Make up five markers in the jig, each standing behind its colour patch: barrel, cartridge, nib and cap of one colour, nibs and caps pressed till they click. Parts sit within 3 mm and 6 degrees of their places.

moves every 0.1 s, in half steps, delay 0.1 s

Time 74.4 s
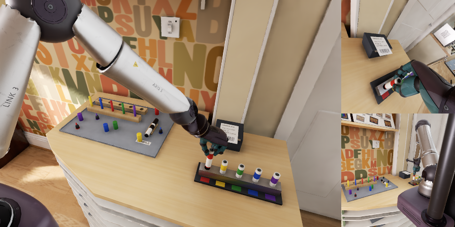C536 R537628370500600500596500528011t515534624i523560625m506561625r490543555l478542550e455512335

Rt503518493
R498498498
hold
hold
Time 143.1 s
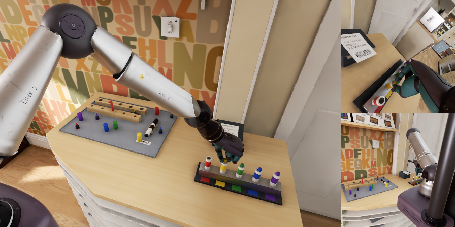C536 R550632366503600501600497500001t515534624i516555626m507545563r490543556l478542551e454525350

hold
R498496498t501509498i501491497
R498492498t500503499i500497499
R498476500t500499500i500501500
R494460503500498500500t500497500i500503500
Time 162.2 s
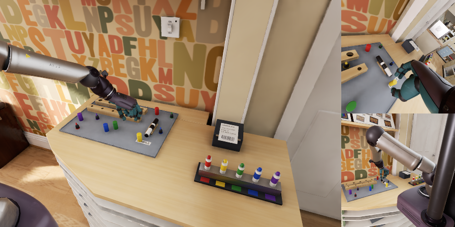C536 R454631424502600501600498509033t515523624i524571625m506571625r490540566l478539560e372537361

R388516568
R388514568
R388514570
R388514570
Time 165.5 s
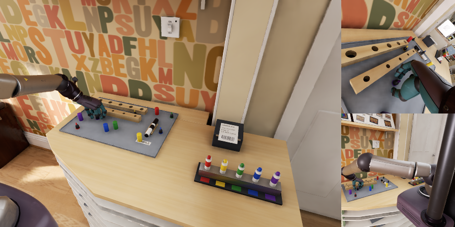C536 R408654454500600500599500510029t515524624i524568625m506569625r490540566l478539560e367567368

Rt500504500i500495500m500495500
Ri500495500m500495500
Rt500503500i500495500m500495500
Rt500504500i500495500m500495500
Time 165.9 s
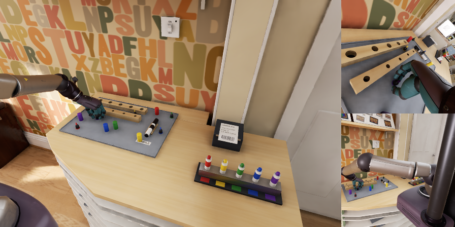C536 R408654454500600500599500510019t515529624i524562625m506563625r490540566l478539560e367566368

Rt500504500i500495500m500495500
Rt500504500i500495500m500495500
Rt500504500i500494500m500495500
R501496496t500501500i500499500m500499500
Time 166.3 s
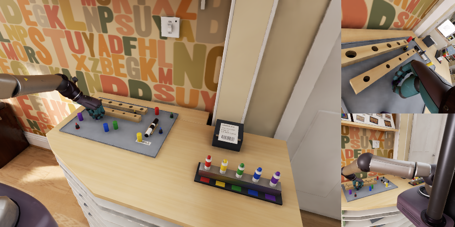C536 R408654454500600500599500510010t515532625i524556626m506557626r490540566l478539560e367566368

R501490496t500506498i499498498m500498498r500500499l501500499
R502478496t501512496i499496497m499496497r500500497l501500497
R507460495t501514496i499494498m499494497
R515444490t501512496i499494498r500500497l501500497e493466491
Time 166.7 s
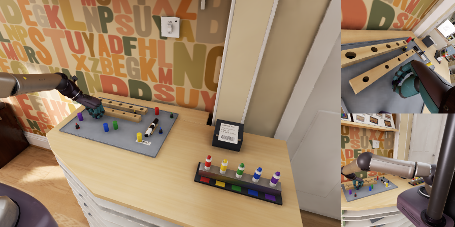C536 R408651454500600500599500510008t515534624i524556625m506557625r490540564l479539557e366564367

R537436479i498493498r500500497l501500497e492452485
R561436465t501511497r500500497e494444483
R587448451r500500497l500500498
R604460443r500500497l500500498
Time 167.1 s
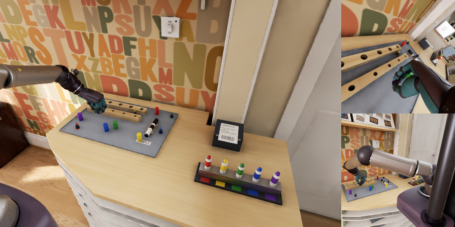C536 R415641450500600500599500511007t515534624i523556625m506557625r490540561l479539555e365557365

R613474438
R615480436r500501498l500501498
R615486434500498500500
R615486434
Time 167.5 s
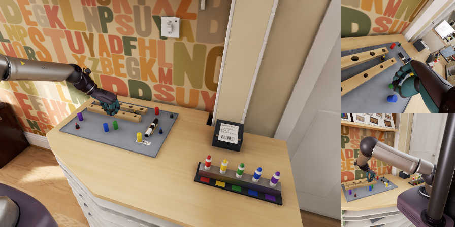C536 R435637439500600500599500511007t515534624i523556625m506556625r491540558l479540552e368546364

R617486434r499501499l500501499
R615486436
R615486436
R615486436r500501499l500501499
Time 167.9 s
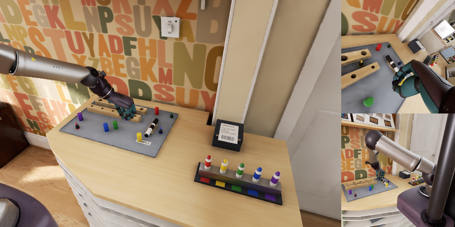C536 R455634428500600500599500512007t515534624i523556625m506556625r490541557l478541551e376538364

R617486436
R617486436
R615486436r500502499
R615486434
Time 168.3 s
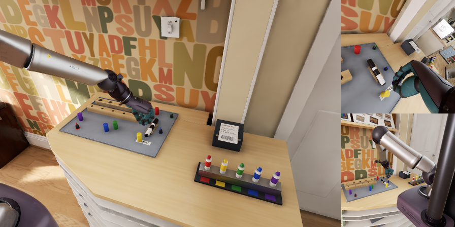C536 R479632415500600500599500512007t515534624i523556625m506556625r490542556l478542551e392530366

R615486434500498498500
R617486436
R617486436
R617486436
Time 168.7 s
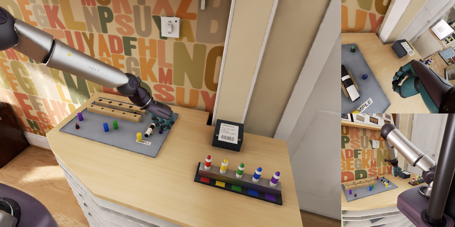C536 R499630403500600500599500512007t515534624i523556625m506556625r490543555l478542550e409525365

R615486434
R615486434
R615486436
R615486436
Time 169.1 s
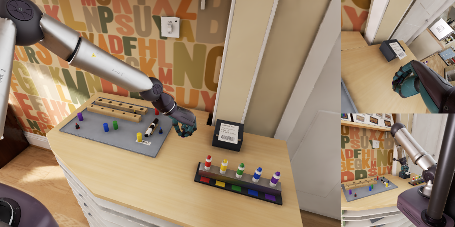C536 R517628393500600500599500512007t515534624i523556625m506556625r490543555l478542550e423522361

R615486436
R615486436
R615486436
R615486436500498500500
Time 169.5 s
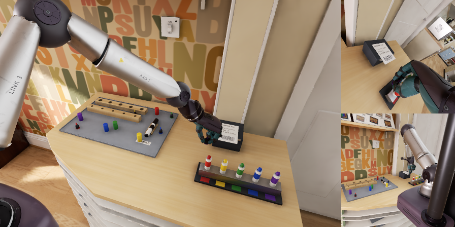C536 R541625380500600500599500512007t515534624i523556625m506556625r490543555l478542550e446521352

R615486436
R613486436
R613486436
R613486436
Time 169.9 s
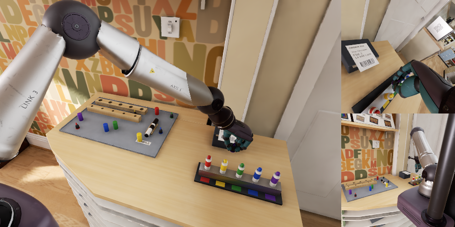C536 R559623370500600499599500513007t515534624i523556626m506556625r490543555l478542550e458523344

R613486436502500498500
R611488436
R600496442t500511496
R585504452
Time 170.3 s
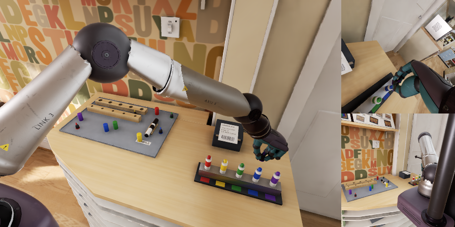C536 R581622357500600500599500513007t515534624i523556626m506556625r490543555l478542550e476532332

R559516467
R535522478
R515522490
R505516495
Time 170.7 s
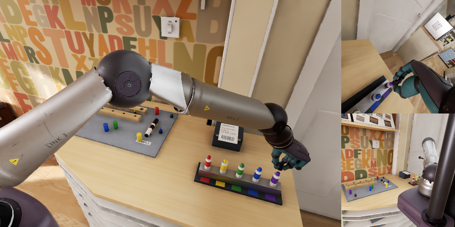C536 R589625353500600500599500513007t514534624i523556625m506556625r490543555l478542550e482538328

hold
hold
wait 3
R496498499500498500500
R494498501
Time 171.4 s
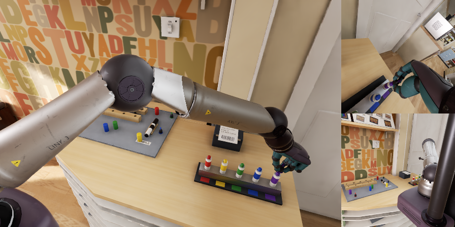C536 R590627353500600500599499513007t514534624i523556625m506556625r490543555l478542550e483540328

hold
hold
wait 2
R498498498502500500500
R498500498504500501500
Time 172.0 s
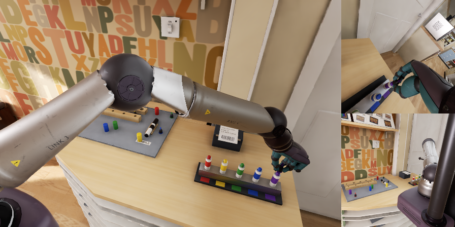C536 R589627353500600500599500514007t514534624i523556625m506556625r490543555l478542550e483540328

R500504498504500502500
R498508498
R498510498
R498510500
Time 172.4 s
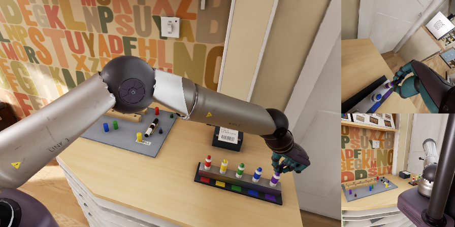C536 R590628353499600502599501514007t514534624i523556625m506556625r490543555l478542550e484540327

R498510500
R498512500t502511497i499492497m500496498
R496512498
R496512498
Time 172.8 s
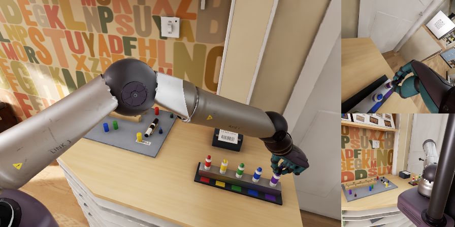C536 R590630353499600502599501514007t514534624i524556625m506556625r490543555l478542550e484542327

R496510498
R498510500
R498512500
R498514500
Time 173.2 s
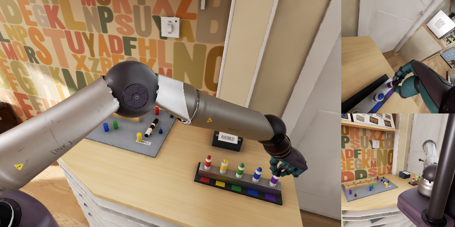C536 R590632353499600502599500514007t514534624i524555625m506556625r490543555l478542550e485543327

R498498500
R496496498
hold
hold
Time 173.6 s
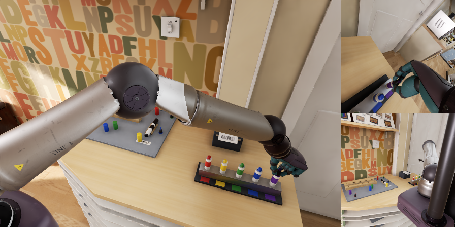C536 R590632353499600502599500514007t514533624i524555625m506556624r490543555l478542550e485543327

hold
hold
R496496499t502510497i498495498m500497499
R496490499t501504499i499498499m500499500
R498474500t500499500i500501500m500501500
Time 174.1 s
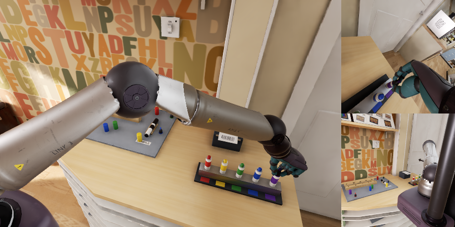C536 R590632353499600502599501514007t514533624i524555625m506556625r490543555l478542550e485543327

R496454499t500497500i501502500m500503500
R485434508t500495500i500504500m500505500
R467428520500496500500t500488500i500514500m500515500r500499502l500499501
R438448544500492500500t500491500i500514500m500512500r500498506l501498505
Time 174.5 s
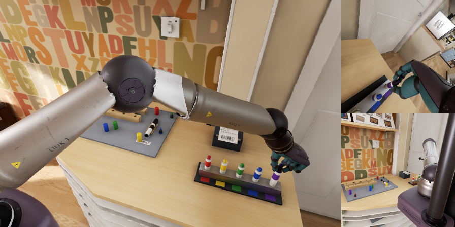C536 R589626353499600502599501514013t514530624i524558625m506559625r490543555l478542550e483539327

R409480563500488500500t500495500i500510500r500498505l500498504
R394506575500486500500r500498507l501498506
R389516577500484500500t501501500
R389520577500484500500r500499504l501500504
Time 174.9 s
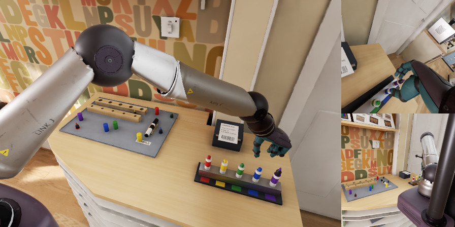C536 R576620364499600502598500520034t514522624i524571625m506571625r490541562l478540555e474528331

R389520579500484500500l500500502
R389520579500484500500
R389520579500484500500r500500501
R389520579498484500500
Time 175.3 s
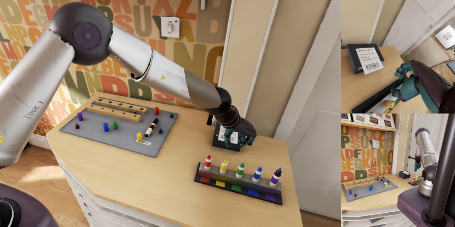C536 R554624380499600502595500531034t515523624i524571625m506571625r490540565l479539559e461521340

R389520579498486500500
R389520579498486500500
R389520577500486500500
R389520577500484500500
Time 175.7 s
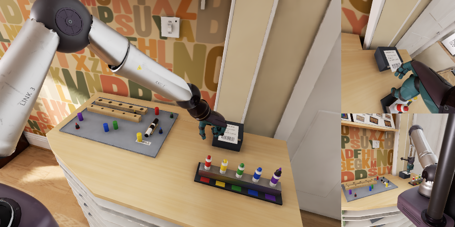C536 R537628393500600501592500539034t515523624i524571625m506571625r490540566l479539559e453520347

R389520577500484500500
R391522579500484500500
R391522579500484500500
R391522577500486500500
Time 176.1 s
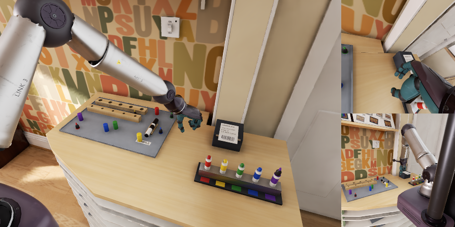C536 R515632409500600501587500549034t515523624i524571625m506571625r490540566l479539559e438521356

R392520575500486500500
R403520568498486500500
R418522558498488500500
R442526541500492500500
